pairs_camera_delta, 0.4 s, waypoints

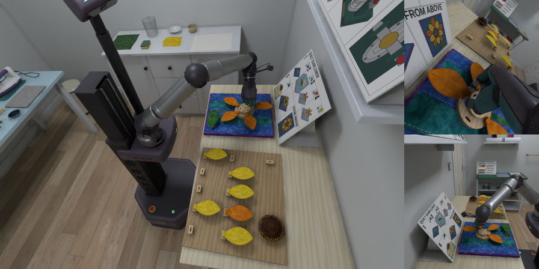R 270 -153 1123, 18 65 74, -15 76 -64, 4, tips 16 32 124, 16 57 125, 7 45 63, -10 42 56, -22 41 51. Base. Camera 883, -11 -62 -78

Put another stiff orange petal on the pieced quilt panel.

position x=+0 y=+2 z=+0 rotation rx=+0.3 ry=+0.0 rz=+0.0 grip=-4 thumb thumb_x=+2 thumb_y=+13 thumb_z=-4 index index_x=+2 index_y=-12 index_z=-4 middle middle_x=+0 middle_y=+0 middle_z=+1 ring ring_x=+0 ring_y=+0 ring_z=+0 little little_x=+1 little_y=-1 little_z=+1 | base forward=+0 left=+0 turn_left=+0.0
